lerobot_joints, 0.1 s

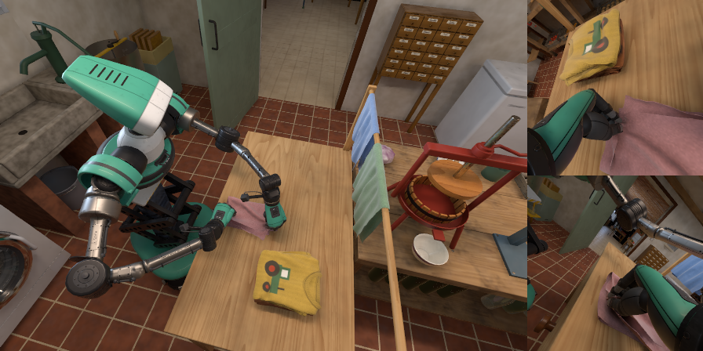R joints 76 72 -76 117 135 -47 -73, 425 -104 834, 1 42 -91, 0 91 42, 0, tips 14 38 125, 20 51 126, 3 49 127, -13 47 122, -28 49 110. L joints 90 -5 -64 49 64 -78 -7, 616 -105 833, -14 21 -97, -56 79 26, 0, tips 13 -36 126, 19 -51 126, 3 -48 126, -13 -47 122, -28 -49 109. Torso joints 156. Base. Camera 666 -600 1732, -11 64 -76, 97 22 5
{"right_j1.pos": 76.3, "right_j2.pos": 71.8, "right_j3.pos": -76.1, "right_j4.pos": 116.7, "right_j5.pos": 134.9, "right_j6.pos": -47.0, "right_j7.pos": -73.3, "right_grip.pos": 0, "right_thumb_x.pos": 14.3, "right_thumb_y.pos": 38.2, "right_thumb_z.pos": 125.4, "right_index_x.pos": 20.0, "right_index_y.pos": 50.8, "right_index_z.pos": 125.7, "right_middle_x.pos": 2.6, "right_middle_y.pos": 49.2, "right_middle_z.pos": 126.8, "right_ring_x.pos": -12.5, "right_ring_y.pos": 46.9, "right_ring_z.pos": 121.8, "right_little_x.pos": -28.1, "right_little_y.pos": 49.4, "right_little_z.pos": 109.6, "left_j1.pos": 89.6, "left_j2.pos": -4.8, "left_j3.pos": -64.1, "left_j4.pos": 49.2, "left_j5.pos": 63.6, "left_j6.pos": -78.0, "left_j7.pos": -6.9, "left_grip.pos": 0, "left_thumb_x.pos": 13.0, "left_thumb_y.pos": -36.3, "left_thumb_z.pos": 125.8, "left_index_x.pos": 18.8, "left_index_y.pos": -50.5, "left_index_z.pos": 125.6, "left_middle_x.pos": 3.0, "left_middle_y.pos": -47.5, "left_middle_z.pos": 125.8, "left_ring_x.pos": -12.8, "left_ring_y.pos": -47.1, "left_ring_z.pos": 121.8, "left_little_x.pos": -27.9, "left_little_y.pos": -49.4, "left_little_z.pos": 108.7, "t1.pos": 156.3, "forward.pos": 0.0, "left.pos": 0.0, "turn_left.pos": 0.0}

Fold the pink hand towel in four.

{"right_j1.pos": 77.5, "right_j2.pos": 71.3, "right_j3.pos": -76.6, "right_j4.pos": 116.7, "right_j5.pos": 133.1, "right_j6.pos": -48.1, "right_j7.pos": -71.2, "right_grip.pos": 0, "right_thumb_x.pos": 16.3, "right_thumb_y.pos": 57.2, "right_thumb_z.pos": 118.4, "right_index_x.pos": 20.0, "right_index_y.pos": 40.8, "right_index_z.pos": 121.7, "right_middle_x.pos": 4.6, "right_middle_y.pos": 44.2, "right_middle_z.pos": 122.8, "right_ring_x.pos": -12.5, "right_ring_y.pos": 48.9, "right_ring_z.pos": 121.8, "right_little_x.pos": -28.1, "right_little_y.pos": 50.4, "right_little_z.pos": 109.6, "left_j1.pos": 89.9, "left_j2.pos": -3.8, "left_j3.pos": -65.3, "left_j4.pos": 50.2, "left_j5.pos": 65.2, "left_j6.pos": -76.5, "left_j7.pos": -7.0, "left_grip.pos": 0, "left_thumb_x.pos": 17.0, "left_thumb_y.pos": -57.3, "left_thumb_z.pos": 118.8, "left_index_x.pos": 19.8, "left_index_y.pos": -39.5, "left_index_z.pos": 121.6, "left_middle_x.pos": 4.0, "left_middle_y.pos": -44.5, "left_middle_z.pos": 123.8, "left_ring_x.pos": -12.8, "left_ring_y.pos": -49.1, "left_ring_z.pos": 121.8, "left_little_x.pos": -27.9, "left_little_y.pos": -50.4, "left_little_z.pos": 109.7, "t1.pos": 156.5, "forward.pos": -0.1, "left.pos": -0.1, "turn_left.pos": 0.0}
